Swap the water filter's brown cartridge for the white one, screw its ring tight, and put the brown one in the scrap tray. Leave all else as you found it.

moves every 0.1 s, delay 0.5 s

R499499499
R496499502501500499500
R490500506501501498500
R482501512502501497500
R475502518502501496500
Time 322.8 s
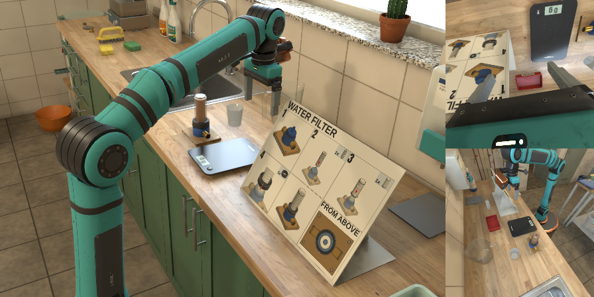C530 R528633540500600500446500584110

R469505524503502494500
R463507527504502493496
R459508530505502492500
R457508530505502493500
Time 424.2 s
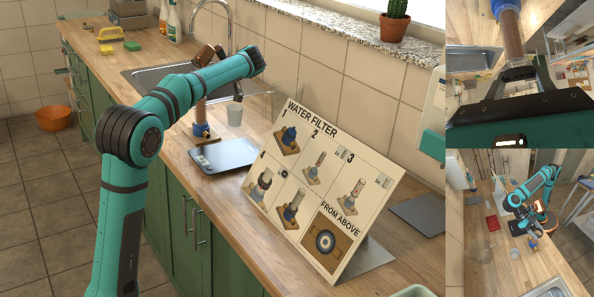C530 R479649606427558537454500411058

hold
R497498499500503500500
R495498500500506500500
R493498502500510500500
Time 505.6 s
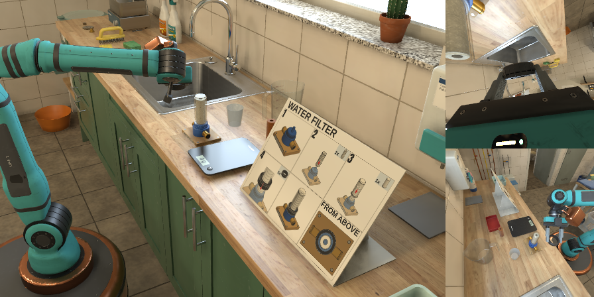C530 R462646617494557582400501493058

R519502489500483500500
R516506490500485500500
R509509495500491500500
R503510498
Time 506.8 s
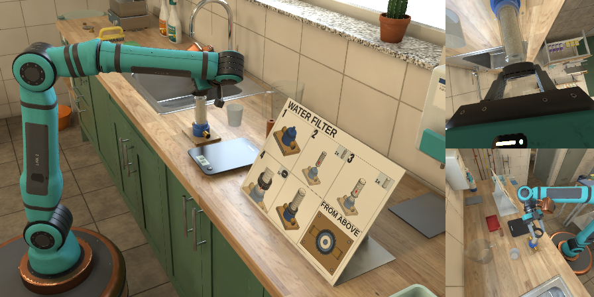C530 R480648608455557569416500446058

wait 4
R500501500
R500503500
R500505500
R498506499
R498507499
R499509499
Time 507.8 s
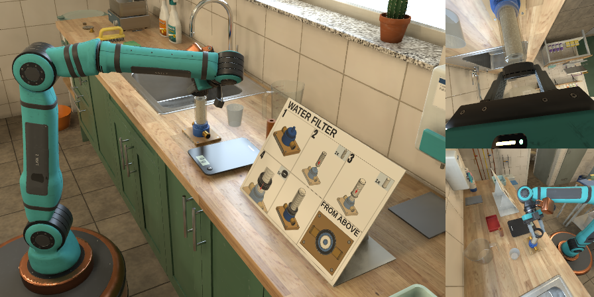C530 R480648608455557569416500446058

R499510500
R499511500
R498511500
R498512500
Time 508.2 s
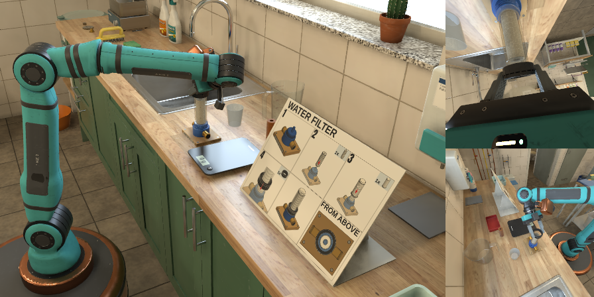C530 R480650608455557569416500446058

R499514501
R500516501
R500519501
R499519500
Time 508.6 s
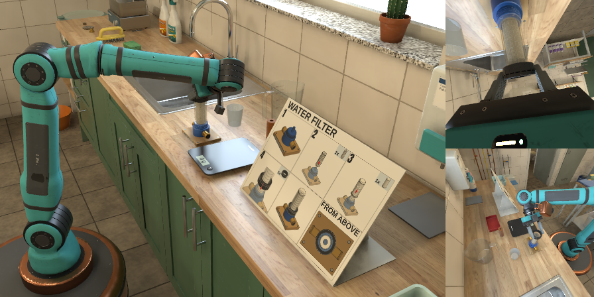C530 R480653607455557569416500446058

R498520500
R498519501
R499518502
R498516501
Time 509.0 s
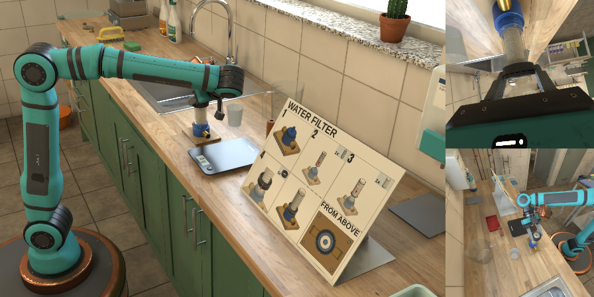C530 R480659607455557569416500446058

R498513500
R499510500
R499507500
R500505500
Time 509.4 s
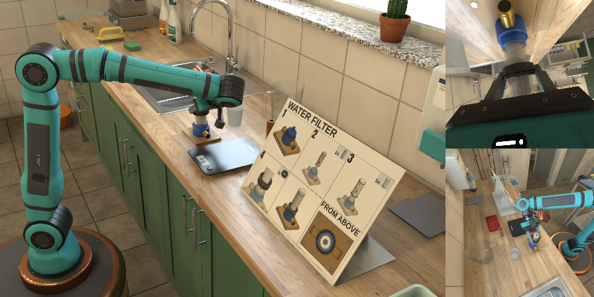C530 R480667607456557569416500446058

R499503500
hold
hold
R499498500
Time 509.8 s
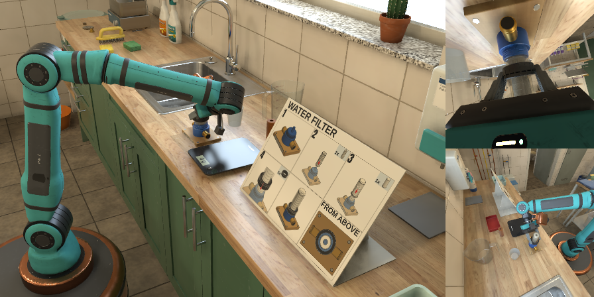C530 R480672608456557569416500446058

hold
hold
hold
R498500500
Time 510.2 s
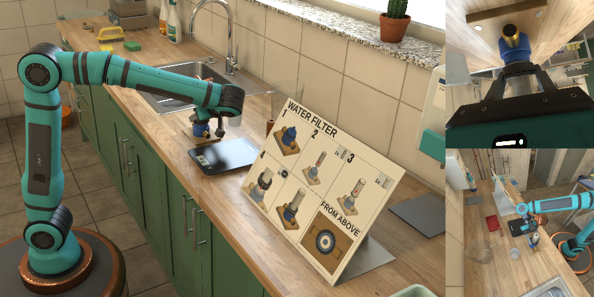C530 R480674608455557569416500446058

hold
R498501501
R499501501
R499502501
R499502500
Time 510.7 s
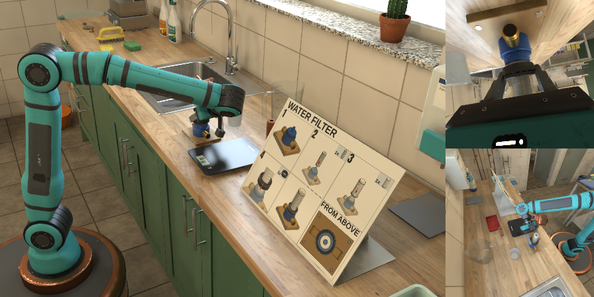C530 R480674607455557569416500446058

hold
hold
hold
R498499501500503500500
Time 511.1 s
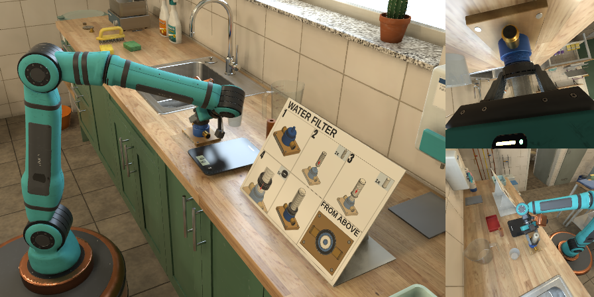C530 R480675608455557569416500446058

R498499501500506500500
R498499501500510500500
R499499501500512500500
R499499501500516500500
R500499501500518500500
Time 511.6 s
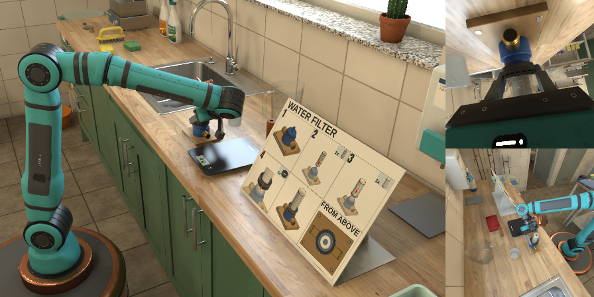C530 R480675607455557569416500446058

R500499501500520500500
R500499501500520500500
R500498500500520500500
R501498500500520500500
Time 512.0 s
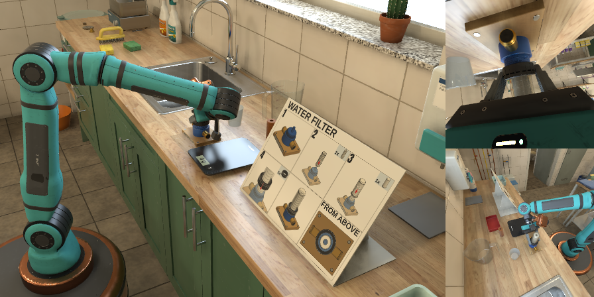C530 R480675608463557573411500455058

R501498500500520500500
R501498500500520500500
R501498500500520500500
R501498500500521500500
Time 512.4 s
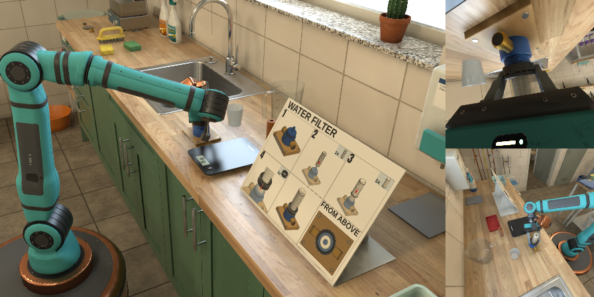C530 R481675608481557580403500477058

R501498500500521500500
R501498500500520500500
R501498500500520500500
R501498499500520500500
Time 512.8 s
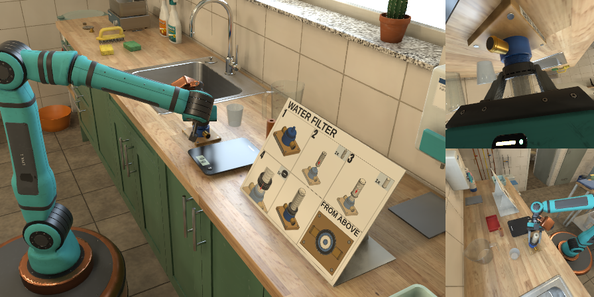C530 R482675608501557582400500502058

R500498499500520500500
R500498499500520500500
R500498499500520500500
R500498498500520500500
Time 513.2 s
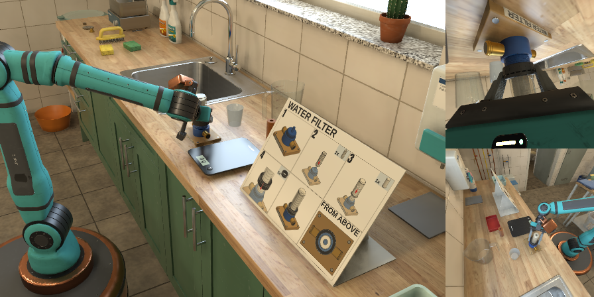C530 R483675608522557579404500527058

R500498498500520500500
R500499498500520500500
R500499498500519500500
R500499498500518500500
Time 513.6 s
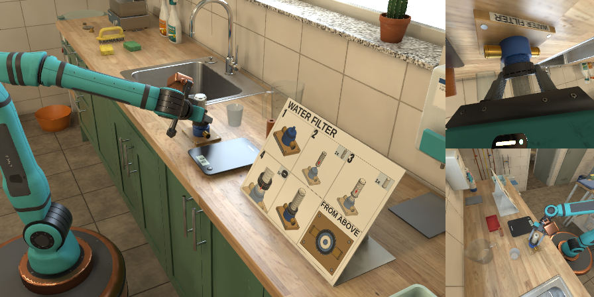C530 R483675608541557571414500551058

R499499498500517500500
R499499498500516500500
R499499498500513500500
R499499498500511500500
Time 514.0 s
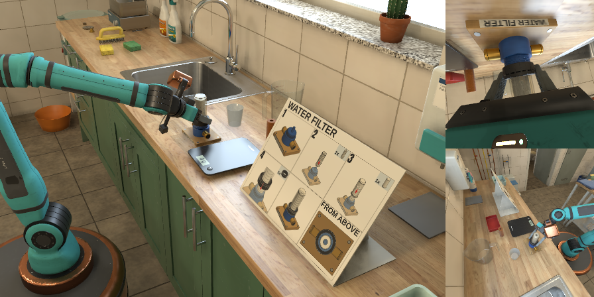C530 R484675607558557558429500571058

R499499498500510500500
R499499498500510500500
R499499498500509500500
R499499498500508500500
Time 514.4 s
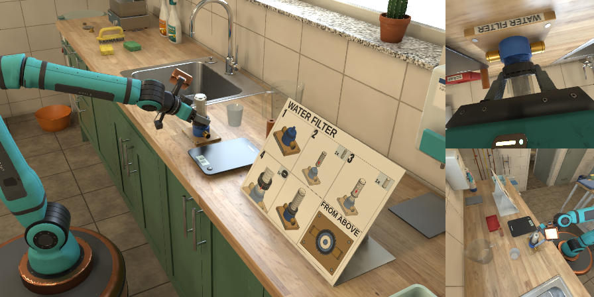C530 R484676607570557543447500585058

R499499499500508500500
R499499499500508500500
R499499499500508500500
R499499499500508500500
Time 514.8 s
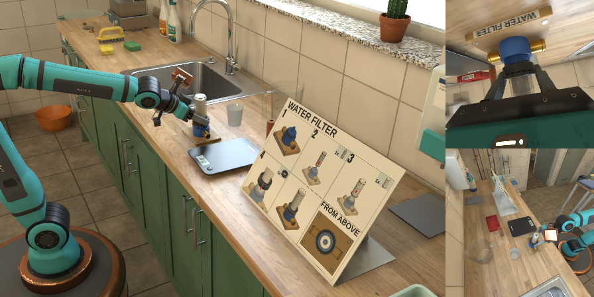C530 R485676606575557533459500591058

R499499499500508500500
R499498499500509500500
R499499499500509500500
R499499499500510500500
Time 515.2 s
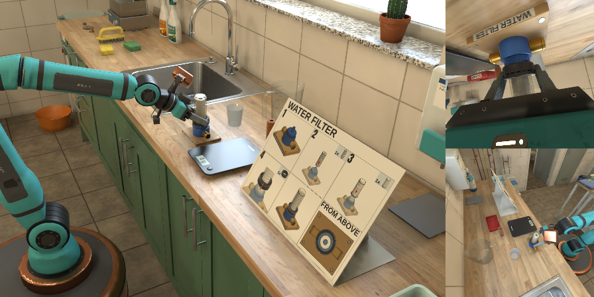C530 R485676606578557525469500595058

R499499499500511500500
R499499499500513500500
R499499498500515500500
R499499498500517500500
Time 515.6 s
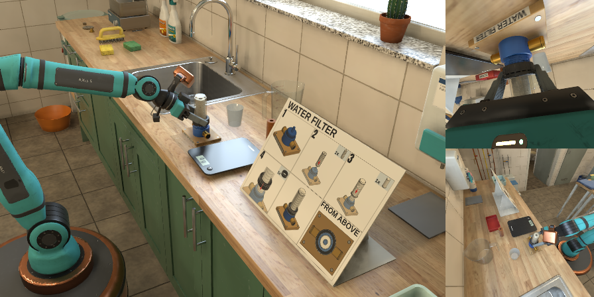C530 R485676606580557517480500598058

R500499498501519500500
R500499498501520500500
R500499498500520500500
R499499498501520499500
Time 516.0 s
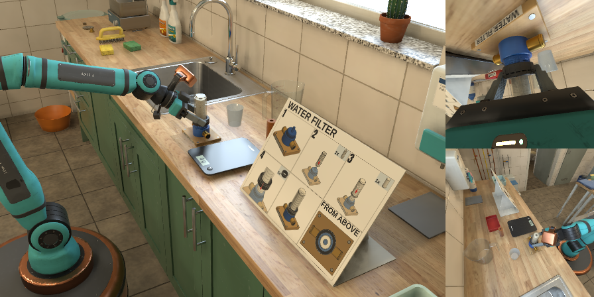C530 R485676605582557507491500600058

R499499498501520499500
R499499498500520499500
R499499498501520500500
R499499498501520499500
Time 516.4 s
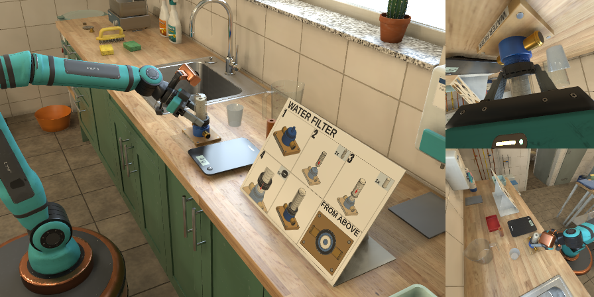C530 R485676605581557486517500599058

R498499498501520500500
R498499499500520499500
R498499499500520499500
R498499499500520499500
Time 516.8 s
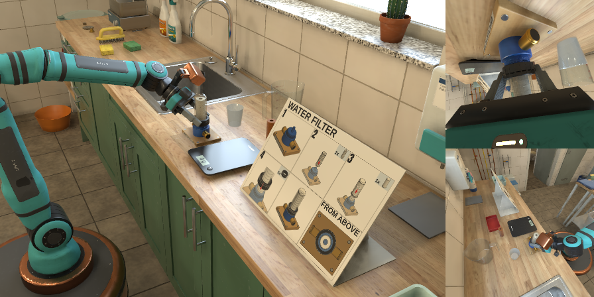C530 R485676604576557469538500593058

R498499499501518500500
R498499499501515500500
R498499499501511499500
R498499499501508499500
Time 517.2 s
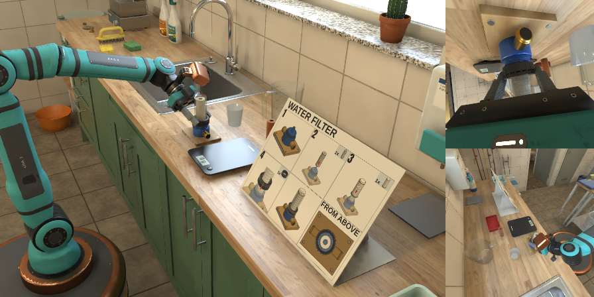C530 R484676603564557449562500578058

hold
hold
hold
hold
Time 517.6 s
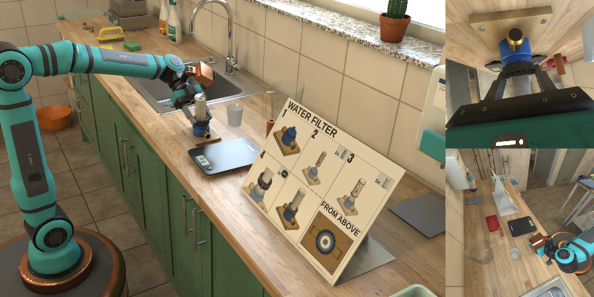C530 R484676603551557435579501562058

R499498500
R499497500
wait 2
R500498500500501499518
R500498500500500499500
R500500500500498500500
R499500500500494500500
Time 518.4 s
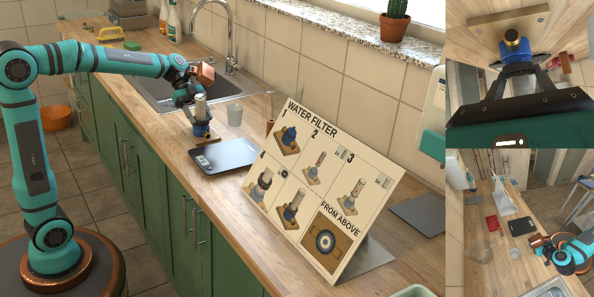C530 R484676602546557432583500556058

R499499500500490500500
R500499500500486500500
R501499500501483500500
R501499500501480500500
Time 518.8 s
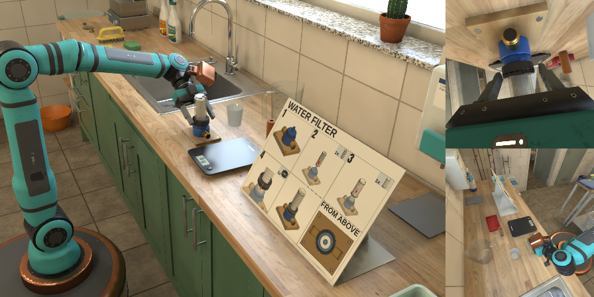C530 R484675603546557432583500556076

R501499501501479499500
R501498501500478499500
R501499502500478499500
R500499502500478500500
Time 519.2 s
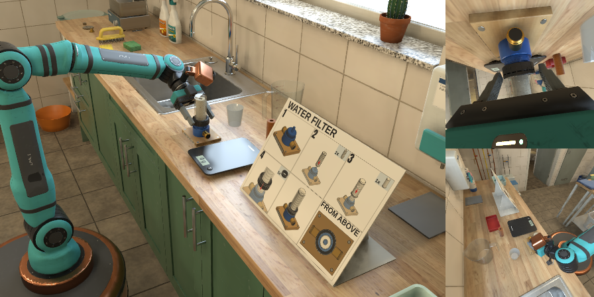C530 R484675603554557438575501566076

R500499503501478500500
R500499502501478500500
R500499502501478500500
R500500501500478500500
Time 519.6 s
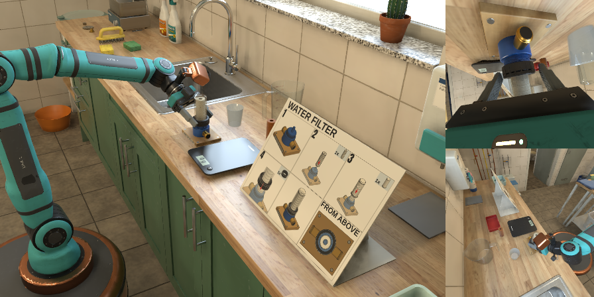C530 R485675603567557452558500581076

R499500502500478500500
R499500502500478500500
R498499502501479500500
R499499502501481500500
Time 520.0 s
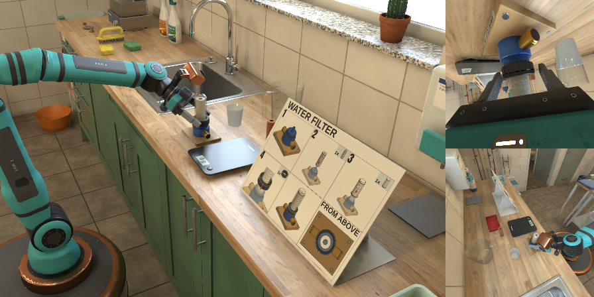C530 R485675604577557472534500594076

R499499501501483500500
R499499501500485500500
R499500501500487500500
R499499502500489500500
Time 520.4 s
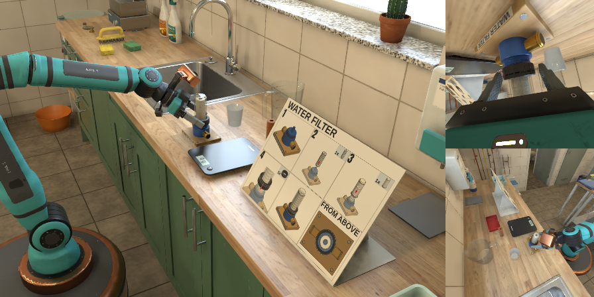C530 R485676605582557496504501600076

R499499501500490500500
R499498501500490500500
R499499500500490500500
R499499501500491500500
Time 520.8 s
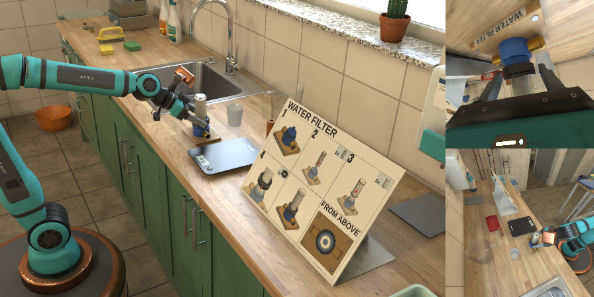C530 R485676606581558514483500599076

R499499500500491500500
R498499501500490500500
R498499501500489500500
R498500501500488500500
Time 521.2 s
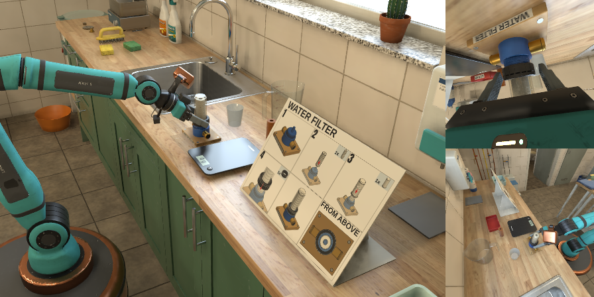C530 R485676606578558524471500596076

R499500501500487500500
R499500501500485500500
R499499502500482500500
R498499502500480500500
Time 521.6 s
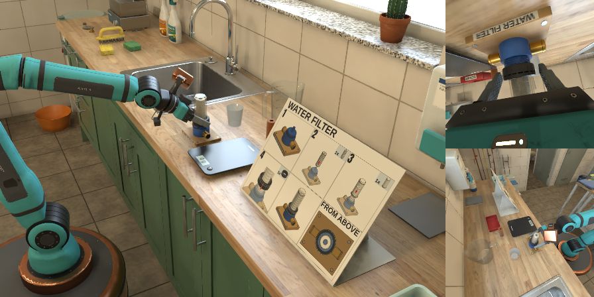C530 R485676606575558533460500591076

R498499502501479500500
R497500501501478500500
R498500501500478500500
R497499500500478500500
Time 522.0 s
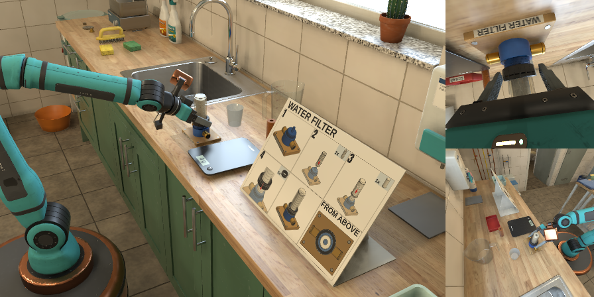C530 R484677607568558545445500583076

R497499500500478500500
R497499500500478500500
R497500501500478500500
R497500501500479501500
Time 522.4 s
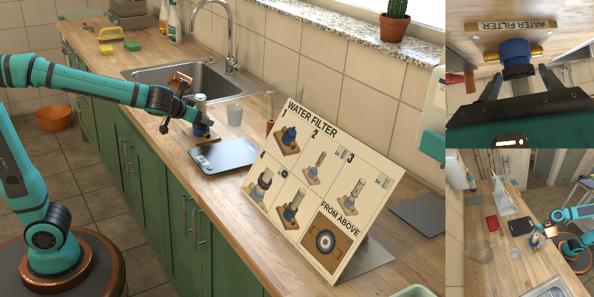C530 R484677608554557562425500566076

R496500501500479501500
R496499501500478501500
R496500501500478500500
R497500500500478500500
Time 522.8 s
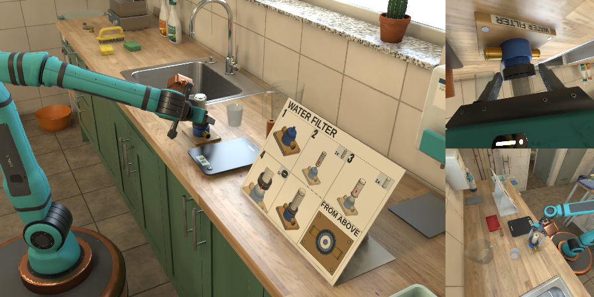C530 R483677608536557574410501543076

R496501500500478500500
R497500500500478501500
R496501500499478501500
R497500500499478501500
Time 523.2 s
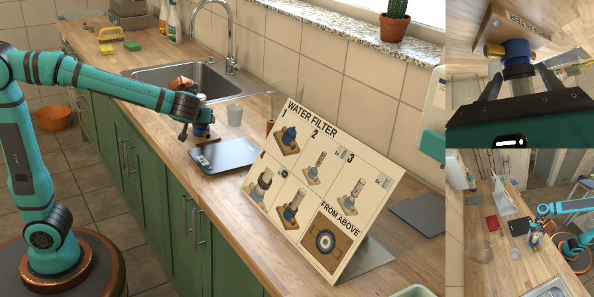C530 R482677608515557581402500518076

R496500500499478500500
R496499500500478500500
R496499499500478500500
R497499499500479501500
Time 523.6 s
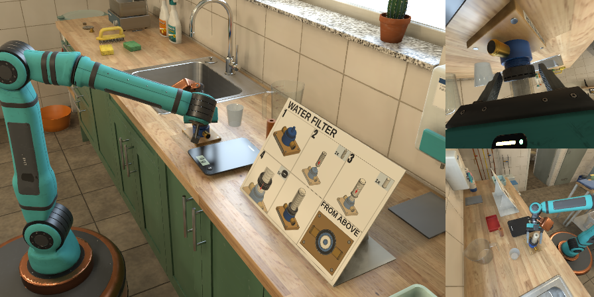C530 R481677608495557582400501494076

R497499499500481501500
R497499500500483500500
R497499500500487500500
R498499500500491500500
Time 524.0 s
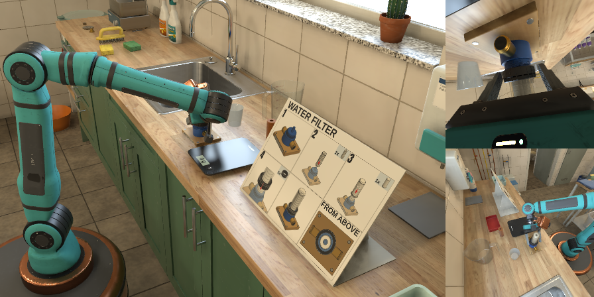C530 R480677608471557576407500464076

R498499500
R498499500500498500500
R498499500
R499499500500500500460
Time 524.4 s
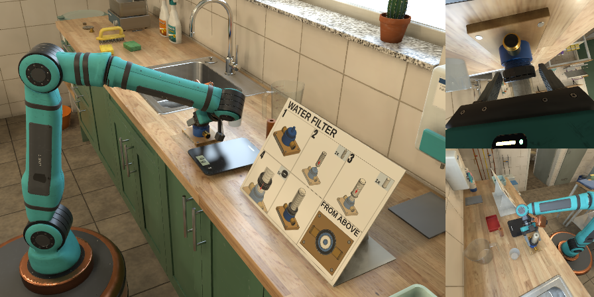C530 R480677608454557568418500443076

R499499500500500500460
R499499500500500500460
R498499500500500500490
R498499500500500500490
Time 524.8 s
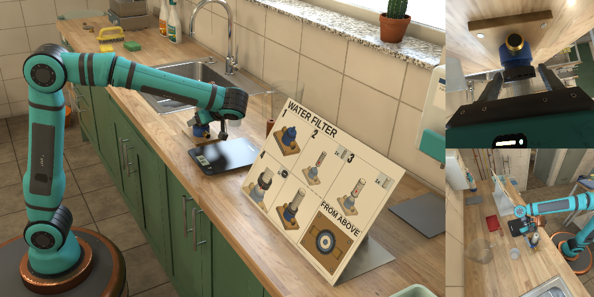C530 R480677607450557565421500439076

R498499500500500500490
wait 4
R499499501499502500500
R499499501499505500500
R500498501500510500500
R500498502500514500500
R501498501500517500500
R501498501500519500500
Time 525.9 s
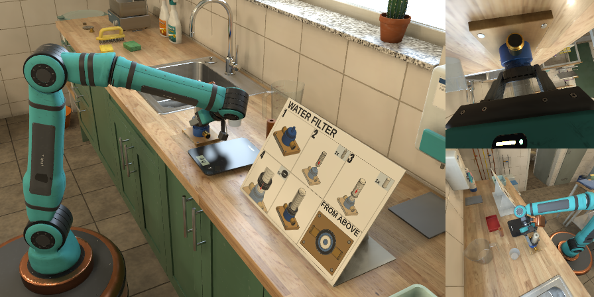C530 R480677607450557565421500439058

R501498501500520500500
R501498502500520500500
R501498502500520500500
R501498501500520500500
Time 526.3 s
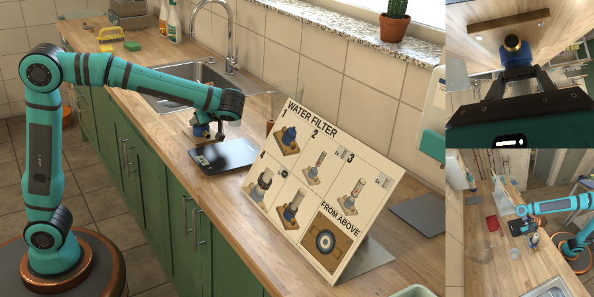C530 R480677608457557570415500447058

R501498501500521500500
R501498501500520500500
R501498500500520500500
R501498500500520500500
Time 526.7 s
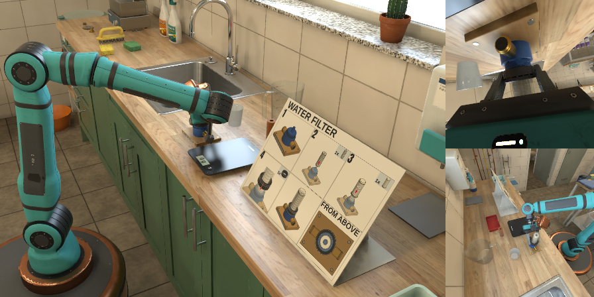C530 R481677608475557578405500469058

R501498500500521500500
R501498500500521500500
R501498500500520500500
R501498500500520500500
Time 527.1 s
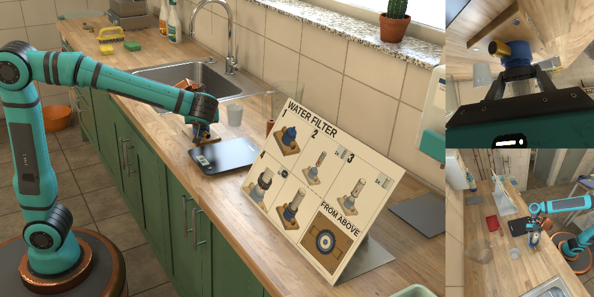C530 R482677608495557582400500494058

R501499500500520500500
R501499499500520500500
R501499499500520500500
R501498499500520500500
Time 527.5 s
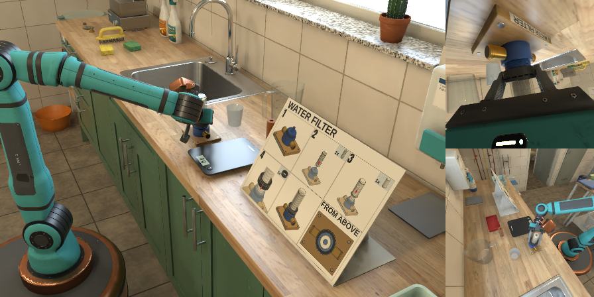C530 R482677608517557580402500520058

R500498499500520500500
R500498499500520500500
R500499499500520500500
R500499498500520500500
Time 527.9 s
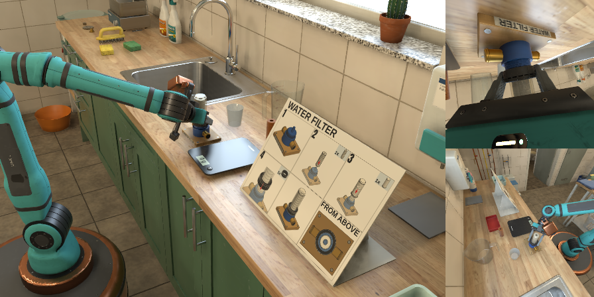C530 R483677608536557574410500544058

R500499498500519500500
R500499498500518500500
R500499498500515500500
R499499499500513500500
